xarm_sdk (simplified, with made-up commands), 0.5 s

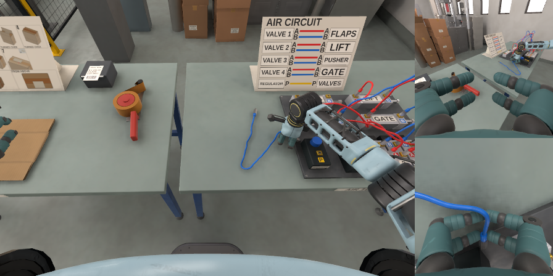R 545 -310 826, 13 -9 -99, 92 -35 15, 0, tips 19 -4 109, 19 7 110, -19 11 109, -19 -12 109. L 374 401 1164, 67 -71 -21, -73 -68 1, 26, tips 19 21 109, 19 -21 109, -19 -21 109, -19 21 109. Base. Head 0 57. Camera 123 1 1478, 54 0 -84, 0 -100 0
right.set_servo_cartesian([544.8, -310.4, 826.2, 171.2, 2.3, 68.9])
right.set_gripper_position(0)
right.move_thumb(18.6, -4.1, 109.3)
right.move_index(18.6, 6.8, 110.3)
right.move_middle(-18.6, 10.8, 108.6)
right.move_ring(-18.6, -12.0, 108.5)
left.set_servo_cartesian([374.2, 400.8, 1164.3, 178.2, -77.9, -45.1])
left.set_gripper_position(201)
left.move_thumb(18.6, 21.1, 109.2)
left.move_index(18.6, -21.5, 109.2)
left.move_middle(-18.6, -21.2, 108.7)
left.move_ring(-18.6, 21.2, 109.0)
base.move(0.0, 0.0, 0.0)
head.move(0.0, 57.1)

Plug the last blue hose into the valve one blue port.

right.move_thumb(18.6, 3.5, 102.4)
right.move_index(18.6, -5.9, 98.7)
right.move_middle(-18.6, -0.7, 99.8)
right.move_ring(-18.6, -0.5, 99.7)
left.set_servo_cartesian([374.3, 400.8, 1164.2, 178.3, -77.8, -45.2])
left.set_gripper_position(203)
left.move_thumb(18.6, 21.7, 109.2)
left.move_index(18.6, -22.4, 108.9)
left.move_middle(-18.6, -21.0, 108.7)
left.move_ring(-18.6, 21.6, 109.0)
base.move(0.0, 0.1, 0.0)
head.move(-0.1, 57.0)
